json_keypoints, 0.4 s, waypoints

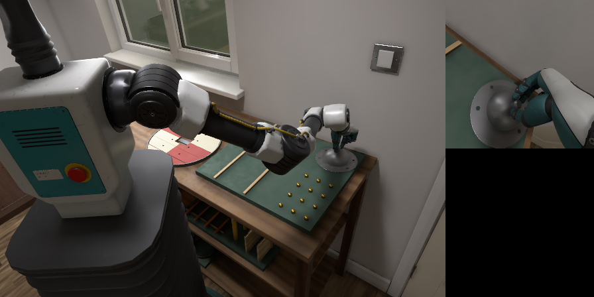R 394 -695 84, 0 0 -100, 78 -63 0, 14, tips 15 32 125, 24 60 125, 6 61 125, -9 40 66, -21 39 59. Base. Camera -519 -347 814, 79 7 -60, 1 -99 -11
{"arm": {"points": [393.8, -695.7, 203.9, 380.3, -684.5, 83.9, 406.8, -706.0, 83.8], "thumb": [14.5, 31.6, 124.7], "index": [23.9, 60.2, 125.5], "middle": [6.2, 61.3, 125.0], "ring": [-9.5, 40.2, 65.8], "little": [-21.1, 38.8, 59.4]}, "base": [0.0, 0.0, 0.000]}

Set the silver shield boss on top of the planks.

{"arm": {"points": [394.0, -695.9, 203.9, 386.1, -689.3, 84.0, 401.6, -701.9, 83.9], "thumb": [15.5, 35.5, 123.6], "index": [23.9, 54.6, 125.5], "middle": [6.3, 57.6, 124.8], "ring": [-9.5, 40.3, 65.3], "little": [-20.7, 38.9, 59.0]}, "base": [0.0, 0.1, 0.000]}
